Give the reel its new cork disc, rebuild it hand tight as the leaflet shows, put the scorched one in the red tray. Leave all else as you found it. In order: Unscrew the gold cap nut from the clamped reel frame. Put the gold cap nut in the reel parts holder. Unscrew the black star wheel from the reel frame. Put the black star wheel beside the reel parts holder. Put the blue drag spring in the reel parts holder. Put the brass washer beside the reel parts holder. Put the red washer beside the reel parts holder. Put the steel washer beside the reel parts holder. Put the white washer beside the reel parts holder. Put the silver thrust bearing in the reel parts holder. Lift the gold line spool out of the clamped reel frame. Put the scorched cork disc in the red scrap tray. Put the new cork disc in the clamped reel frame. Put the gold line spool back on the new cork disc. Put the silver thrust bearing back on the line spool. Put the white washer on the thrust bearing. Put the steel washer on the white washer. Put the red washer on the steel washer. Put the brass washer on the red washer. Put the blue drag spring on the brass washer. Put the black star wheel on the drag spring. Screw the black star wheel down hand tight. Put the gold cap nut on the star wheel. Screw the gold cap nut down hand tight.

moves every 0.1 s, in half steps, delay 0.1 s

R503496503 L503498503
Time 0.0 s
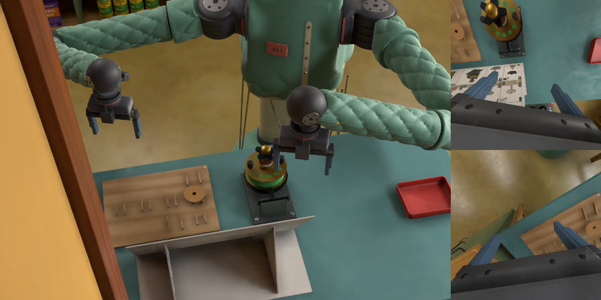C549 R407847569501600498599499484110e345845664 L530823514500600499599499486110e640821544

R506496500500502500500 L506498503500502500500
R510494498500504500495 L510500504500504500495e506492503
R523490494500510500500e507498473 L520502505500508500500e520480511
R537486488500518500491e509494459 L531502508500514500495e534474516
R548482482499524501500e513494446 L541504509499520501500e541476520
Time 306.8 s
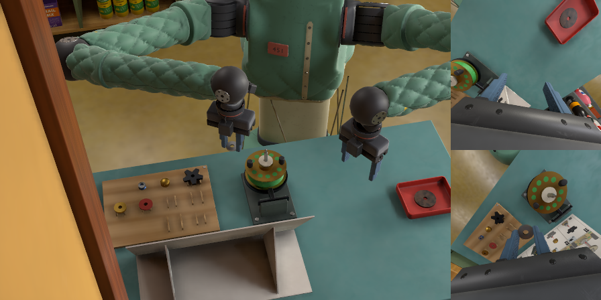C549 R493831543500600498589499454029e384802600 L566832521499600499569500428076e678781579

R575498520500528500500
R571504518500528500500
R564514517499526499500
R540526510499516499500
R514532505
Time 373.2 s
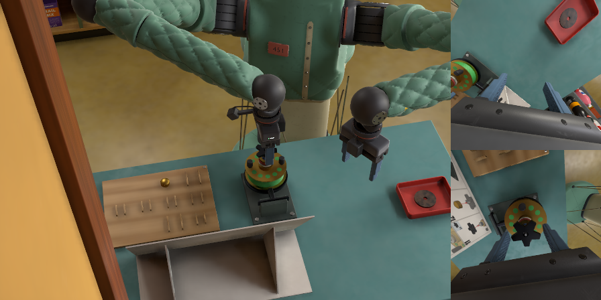C549 R510843545502600502470499595068e402762607 L566832521499600499569500428076e678781579

R499498501500414500500e488542475
R497500503500404500500e488546475
R497498503500398500500e487550473
R497498503500396500500e488552472
R499498501500400500500e490548473
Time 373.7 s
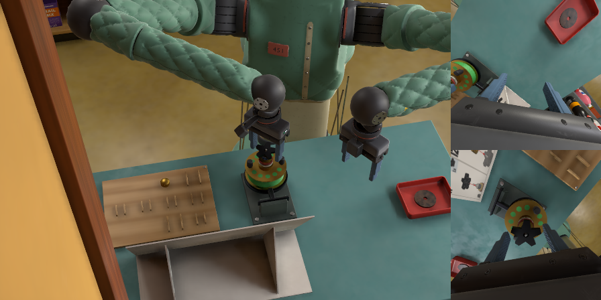C549 R511843545500600503410499544068e398773602 L567832521499600499569500428076e678781579

R500500503500398500500e491550475
R500498503499396499500e491548478
R499498504500398500500e491546478
R497498503500398500500e494544477
R499498501500398500500e495544479
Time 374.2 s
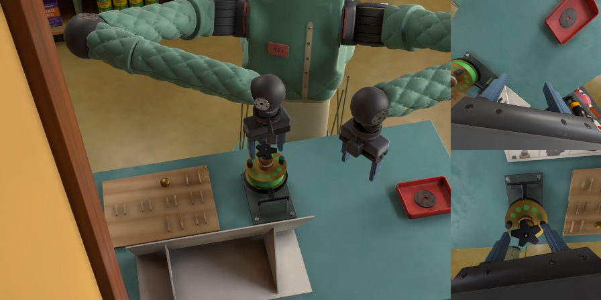C549 R511843546498600501419499441068e395784598 L567831521499600499569500428076e678781579

R500498503501398499500e497544480
R500498503500398500500e497542480
R499496501500398500500e500542480
R497496503500398500500e500542480
R499498504500396500500e498542482
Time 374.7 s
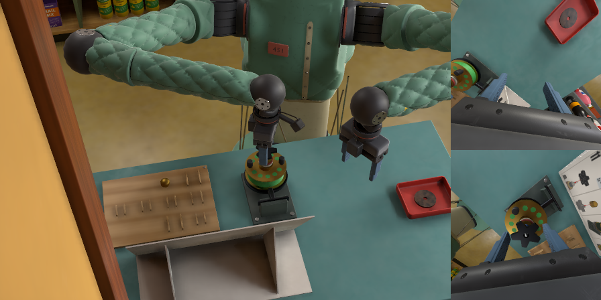C549 R510843546498600499493499400068e394794594 L567832521499600499569500428076e678781579

R500498503500396500500e501538482
R500500503500396500500e502540483
R499498501500398500500e501538484
R497496503500398500500e501538484
R497496503500398500500e503538486
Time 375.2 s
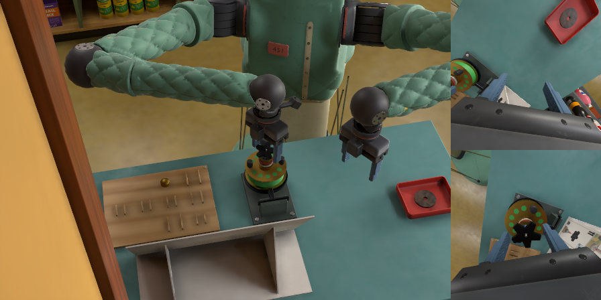C549 R509843546500600498585499447068e393802591 L567831521499600499569500428076e678781579

R497500503500396500500e503538486
R499498501500396500500e505536486
R499496501500398500500e505534486
R500498503500400500500e505536486
R499496501500406500500e505530489
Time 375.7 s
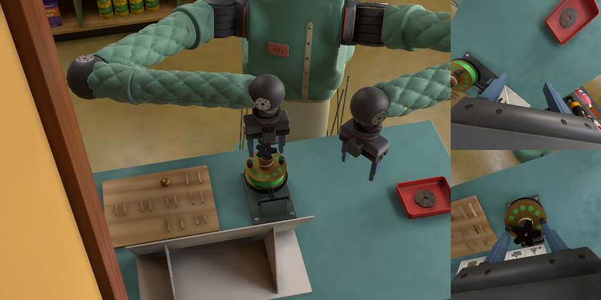C549 R509843545502600498594499533068e394810588 L567832521499600499569500428076e678781579

R497500503500422500500e504526490
R497498503500438500500
R499496504500460500500
R500500503500476500500
hold
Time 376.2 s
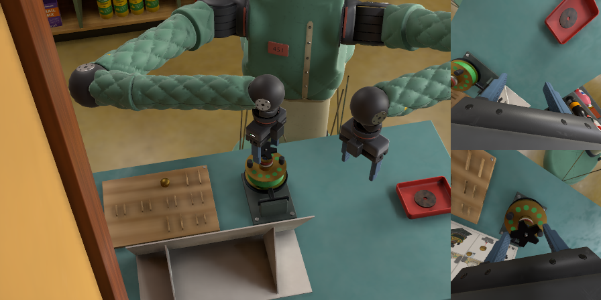C549 R509843545502600500559499581068e394814587 L566832521499600499569500428076e678781579

R499496501
R497496503500500500460
R497496503500500500460
R499498501500500500460
R499498501499500501490
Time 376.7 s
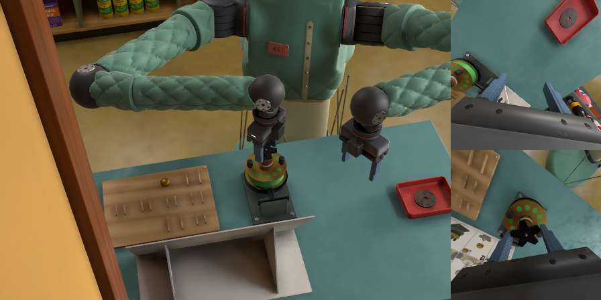C549 R509843545502600500558499582056e394814586 L566831521499600499569500428076e678781579

R499498501499500501490
R499498501500500500490
hold
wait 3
R499498501499508499500
R500498503499518499500
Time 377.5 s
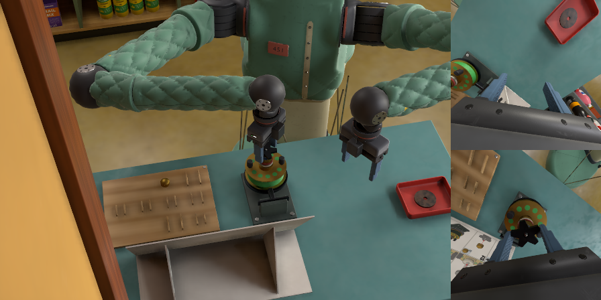C549 R509843545502600500560499580056e394814587 L567832521499600499569500428076e678781579

R500498503500530500500
R500498503500544500500
R500498503500564500500e499486504
R500498503500580500500
R497498503499590501500
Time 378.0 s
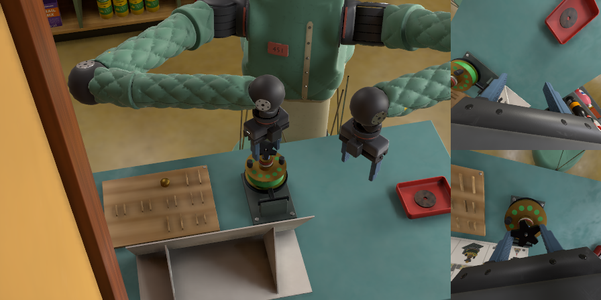C549 R509843545502600499591499541056e394810588 L566832521499600499569500428076e678781579

R497498503499594501500e500482506
R497498503499596501500e500478506
R497498503500598500500e502478504
R497498503500596500500e503478506
R497498503499596501500e503478506
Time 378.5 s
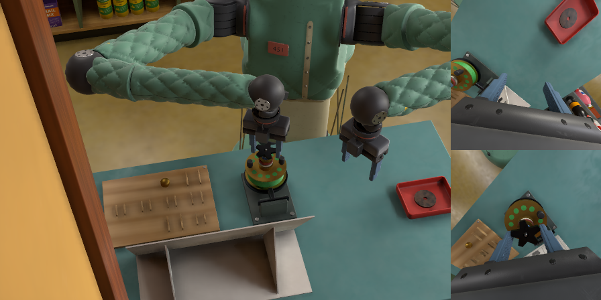C549 R509843546500600498583499444056e393803591 L567832521499600499569500428076e678781579

R497498503500598500500e504480504
R497498503500598500500e504478504
R497498503500598500500e506476506
R497498503501598501500e506476506
R499498504501596501500e507476504
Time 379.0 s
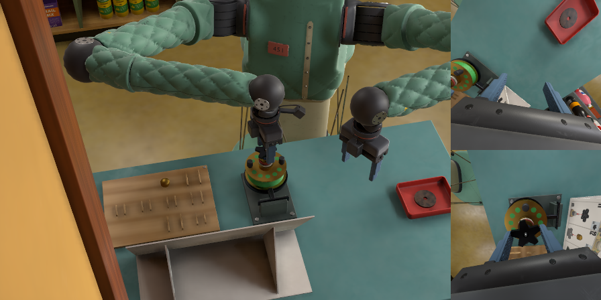C549 R510843546498600499504499400056e393795594 L567832521499600499569500428076e678781579

R499498504500598500500e509476505
R499498504500596500500e509476505
R499498504501600501500e509474505
R499498504501596501500e509474505
R497498503500598500500e509474505
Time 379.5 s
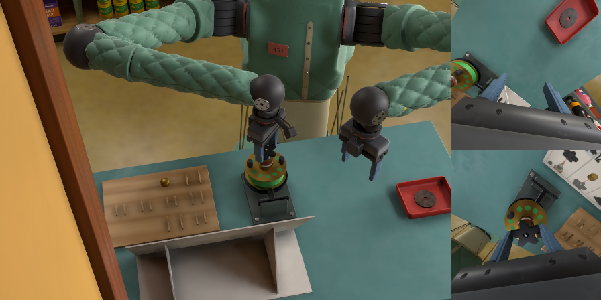C549 R511843546498600501428499430056e395786597 L566832521499600499569500428076e678781579

R497498503500598500500e510472507
R497498503500600500500e511470508
R497498503500598500500e513472507
R497498503500598500500e513472507
R497498503500596500500e514470508
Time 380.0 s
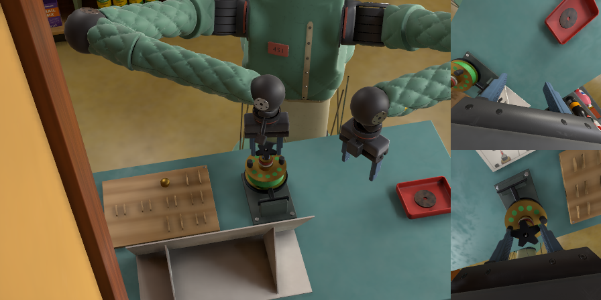C549 R511844545499600502401499517056e397776601 L567831521499600499569500428076e678781579

R497498503500598500500e517468508
R497498503500596500500e517468508
R499498501500596500500e520468508
R499498501500592500500e520470508
R500498503500586500500e520470508
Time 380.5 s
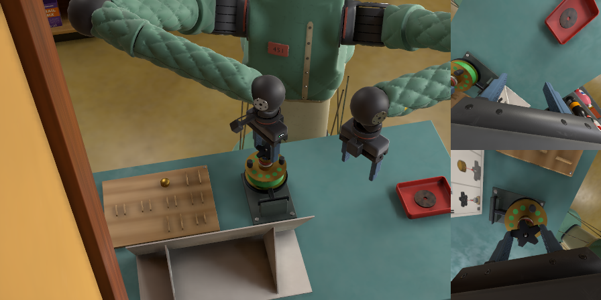C549 R510844545501600502461499592056e401765606 L566832521499600499569500428076e678782579

R499498501500570500500e517474505
R499498501500552500500
R497498503500536500500
R497498503500522500500
hold
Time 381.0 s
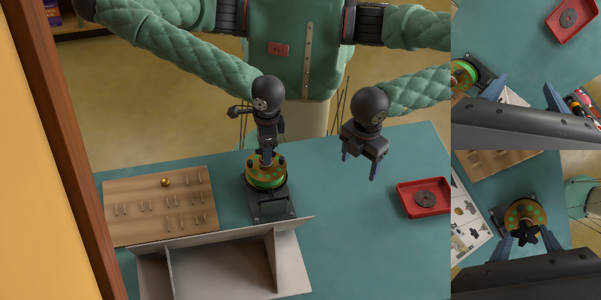C549 R510844545502600501499499600056e404759608 L567832521499600499569500428076e678781579

hold
hold
R499498501500500500514
R499498501500500500512
hold
hold
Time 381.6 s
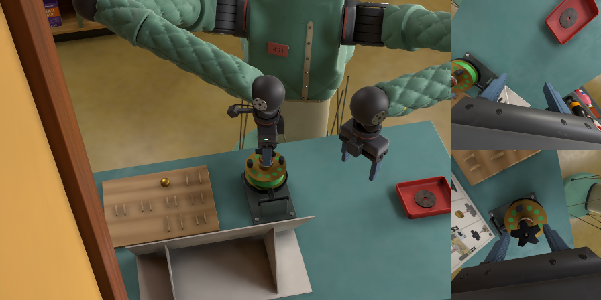C549 R510844544502600501499499600068e404759608 L566832521499600499569500428076e678781579

hold
R499496504499492499500
R499496504499482499500
R499498504500466500500
R499498501500448500500
R499498501500430500500
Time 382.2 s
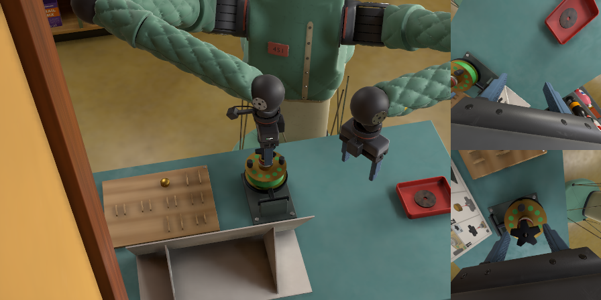C549 R510844545502600502479499598068e402763607 L566831521499600499569500428076e678781579

R499498501500412500500e488544475
R497500503500404500500e488544475
R497498503500400500500e487548473
R499498501500396500500e488550472
R499498501500398500500e490550473
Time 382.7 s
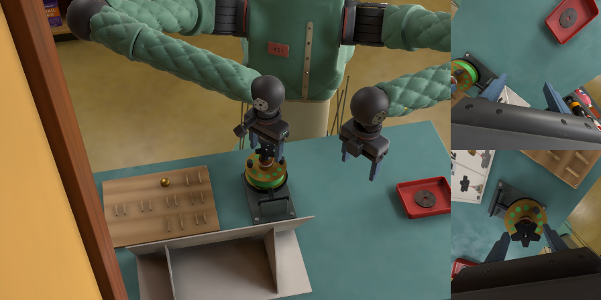C549 R510844545500600503412499547068e398774602 L566831521499600499569500428076e678781579

R500498503499396499500e491550475
R500498503499396499500e491548478
R499498504500398500500e494546477
R497498503500398500500e495544479
R497498503500396500500e495544479
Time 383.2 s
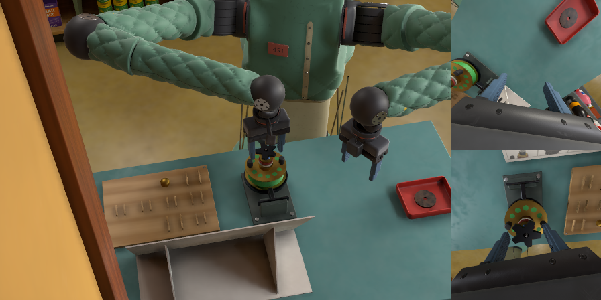C549 R511844546498600501412499452068e395785597 L566832521499600499569500428076e678781579

R499496501500396500500e497544480
R499498501500398500500e498542479
R499498504500394500500e498544479
R499498504500396500500e498540482
R500500503500398500500e501540482
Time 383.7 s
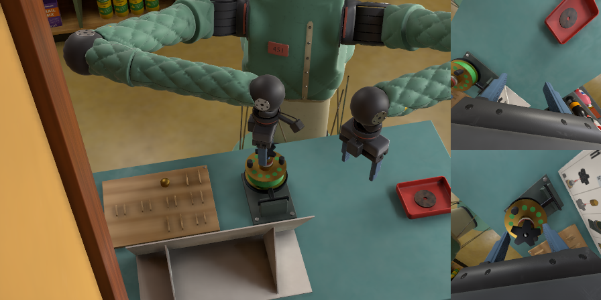C549 R510844547498600499492499400068e393794594 L566831521499600499569500428076e678781579

R499498501500396500500e502540483
R499496501500398500500e502540483
R499498501500396500500e502540483
R500498503500396500500e504536484
R500498503500396500500e504538484
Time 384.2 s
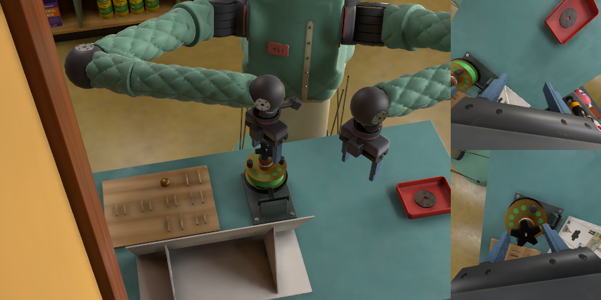C549 R509844546499600497579499439068e393803591 L566831521499600499569500428076e678781579

R499496501500394500500e504538484
R499498501500396500500e505534486
R497498503500398500500e505534486
R497498503500402500500e507534487
R499496504500406500500e505530489
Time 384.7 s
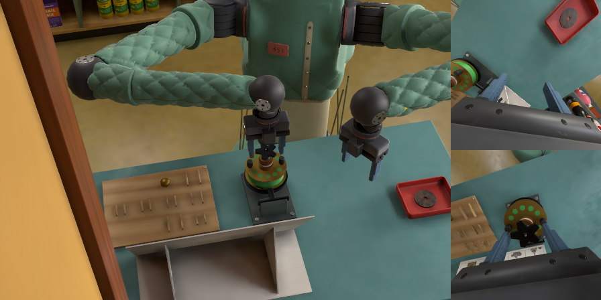C549 R509844545502600498595499532068e393811588 L567831521499600499569500428076e678781579

R500498503500420500500
R499496501500440500500
R497500503500460500500
R499498501500476500500
hold
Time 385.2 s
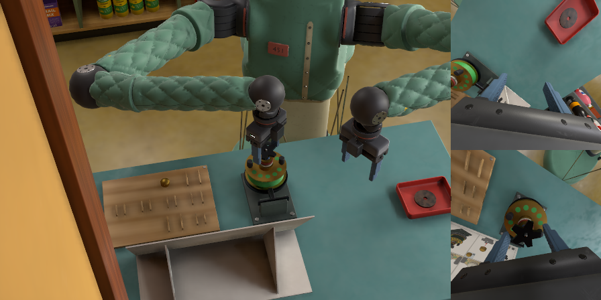C549 R509844545502600500559499581068e394815586 L566832521499600499569500428076e678781579

hold
hold
R497498503500500500460
R497498503500500500460
R497498503500500500460
R499496501500500500490
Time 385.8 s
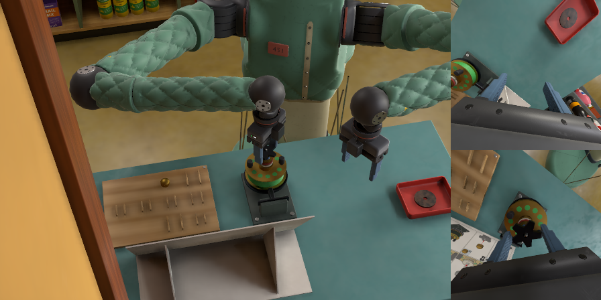C549 R509844545502600500558499581056e394815586 L567832521499600499569500428076e678781579

R499496501500500500490
R499496501497500500490
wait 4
R499496501500506500500
R499496501500516500500
R499496501499532501500e500494500
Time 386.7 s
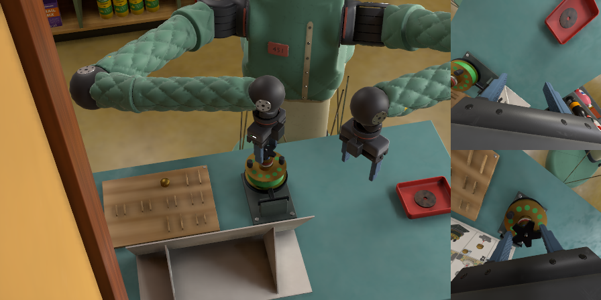C549 R509844545502600500563499578056e394815586 L566832521499600499569500428076e678781579

R497496503500546500500e500488503
R497496503500564500500e499488504
R497498503499580501500e500486503
R497498503499590501500e502484504
R499498504499596501500e502480504
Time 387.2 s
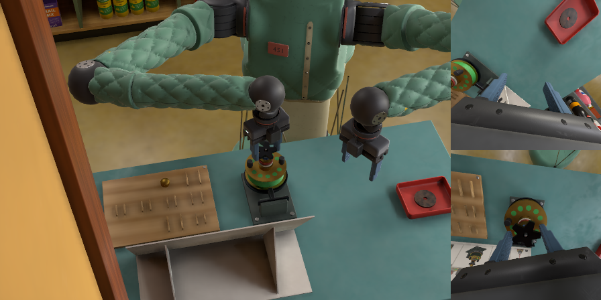C549 R509844545502600499595499533056e393810588 L567831521499600499569500428076e678781579

R499498504499596501500e502480504
R499498504499596501500e502478504
R499498504500598500500e504478504
R499498504500596500500e504478504
R499498504501596501500e504480504
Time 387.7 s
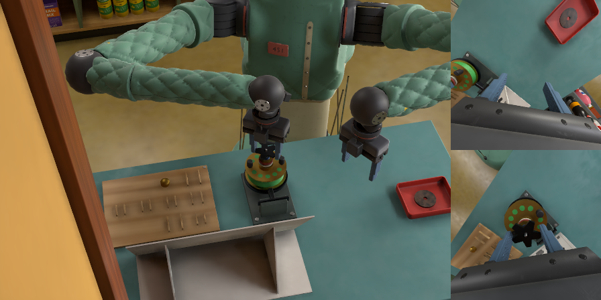C549 R509844546500600498583499444056e393802591 L566832521499600499569500428076e678781579

R499498504500598500500e504478504
R499498504500596500500e504478504
R500498503501600501500e507476504
R500498503500598500500e507478504
R499498501500598500500e506478506
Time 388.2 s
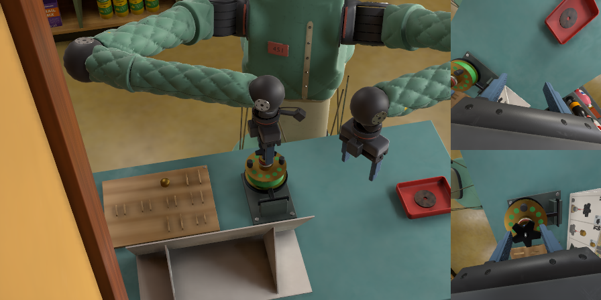C549 R510844546498600499504499400056e394794594 L566832521499600499569500428076e678781579

R499498501500598500500e506476506
R500498503500598500500e507476507
R500496503500598500500e509474505
R500496503500596500500e509474505
R499496504500598500500e509472508
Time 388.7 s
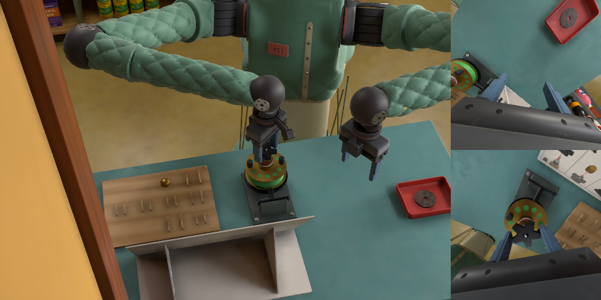C549 R511844546498600501422499437056e395785597 L566831521499600499569500428076e678781579

R497496503500598500500e509472508
R497496503500600500500e510470510
R497496503500598500500e511470508
R497496503500598500500e513470510
R497496503500596500500e514468508
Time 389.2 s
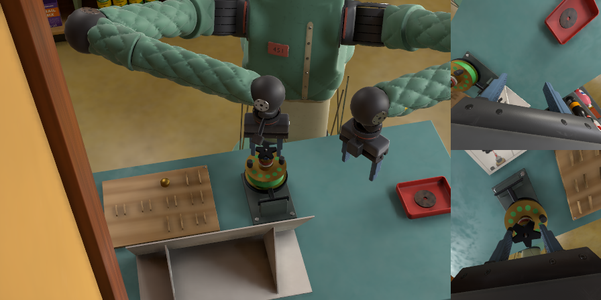C549 R511844545499600503404499526056e398775602 L567832521499600499569500428076e678781579

R497496503500596500500e514468508
R497498503500598500500e519466510
R497498503500592500500
R497496503499586501500
R497496503499572501500
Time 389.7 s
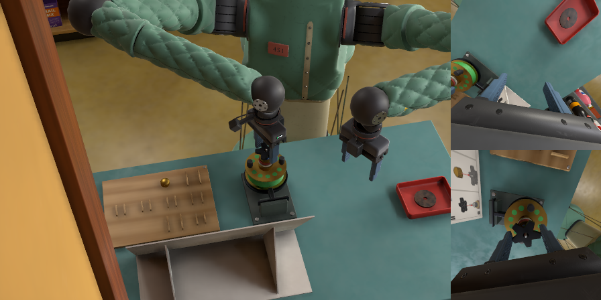C549 R510844545502600502468499595056e402764606 L567832521499600499569500428076e678781579

R497496503500554500500
R497496503500536500500
R497496503500520500500
R497496503500510500500
hold
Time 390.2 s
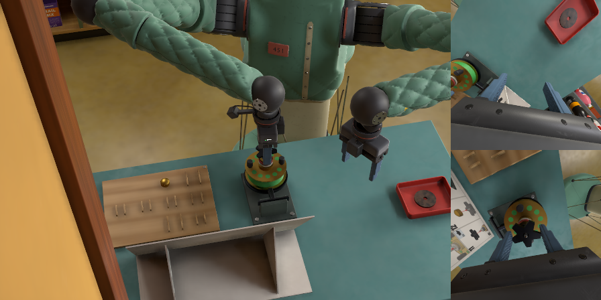C549 R510844545502600501499499600056e403761608 L567832521499600499569500428076e678781579

hold
hold
R497496503500498500514
R497496503500498500512
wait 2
R500496503
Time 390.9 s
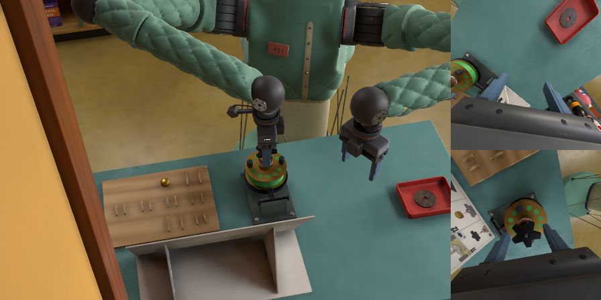C549 R509844545502600501499499600068e403761608 L566831521499600499569500428076e678781579

R500496503500492500500
R499498501499482501500
R499498501500466500500
R500498503500448500500e494526480
R499498501499428499500e490534479
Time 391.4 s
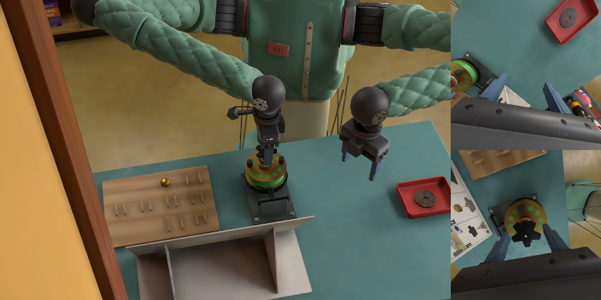C549 R510844544502600502480499598068e402764606 L567832521499600499569500428076e678781579

R497498503500412500500e485544475
R497498503500402500500e485552472
R499498501500400500500e487552473
R499498501500396500500e490550473
R500498503500398500500e491548475
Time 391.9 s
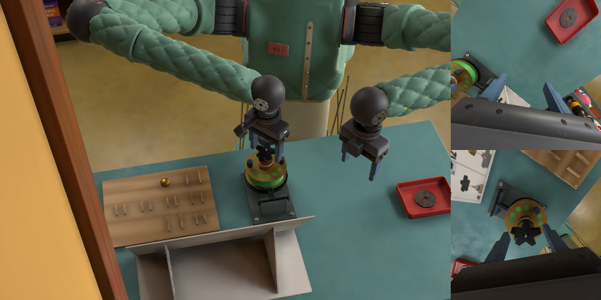C549 R510844545500600502412499547068e398775601 L566832521499600499569500428076e678781579

R500498503500396500500e491548475
R499498504500396500500e491548478
R497496503500396500500e492546479
R497498503500396500500e494544480
R497498503501394499500e494544480
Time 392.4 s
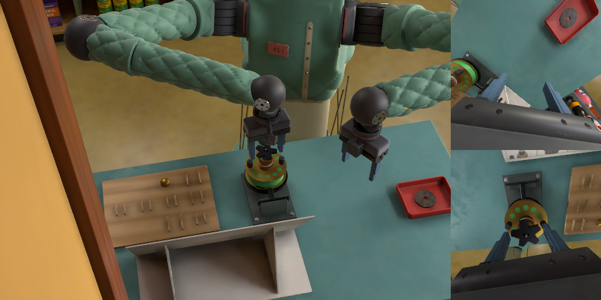C549 R511844546497600501418499443068e395785597 L566832521499600499569500428076e678781579

R499496501501398499500e497544480
R499496501500398500500e497542480
R499500501500398500500e498542482
R499498504500396500500e498542482
R499498504500396500500e500542483
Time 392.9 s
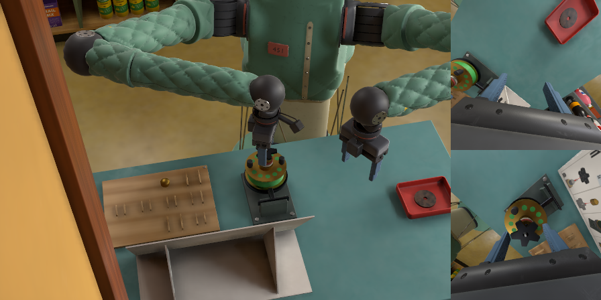C549 R510844546498600500492499400068e394795593 L567832521499600499569500428076e678782579

R499498501500396500500e500538483
R499500501500396500500e500540483
R500500503500398500500e501538484
R500500503500396500500e504538484
R500498503500394500500e504538484
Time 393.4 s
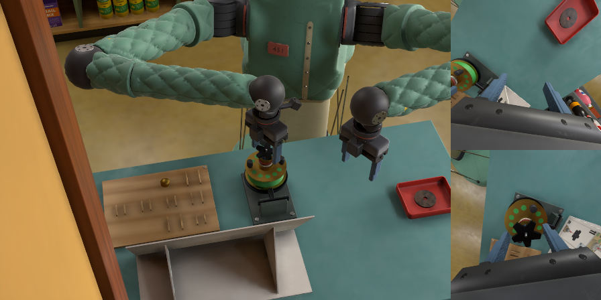C549 R509844546499600498579499439068e393804590 L567832521499600499569500428076e678782579

R500496503500396500500e503536486
R497498503500396500500e503536486
R499496501500396500500e504536487
R499498501500400500500e505534486
R499498501500406500500e505532489
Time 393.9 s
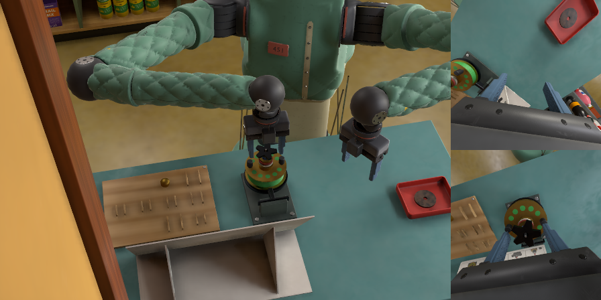C549 R509844545502600498591499540068e394812588 L567832521499600499569500428076e678781579

R497496503500420500500e504524490
R499500504500440500500e505524491
R500496503500460500500
R497498503500476500500
R499496501500488500500
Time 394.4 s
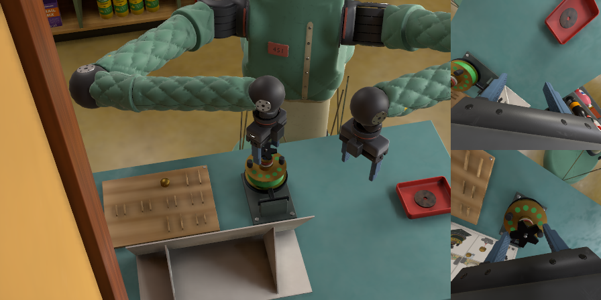C549 R509844545502600500560499580068e394815587 L567832521499600499569500428076e678781579

hold
hold
R497496503500500500460
R497496503500500500460
R497496503500502500460
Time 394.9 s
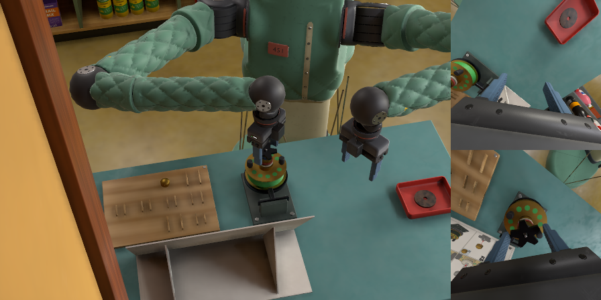C549 R509844545502600500558499582056e394815586 L566832521499600499569500428076e678781579

R500498503500500500460
R500498503500500500490
R500498503499500499490
R500498503499500499490
R500498503500500500500
hold
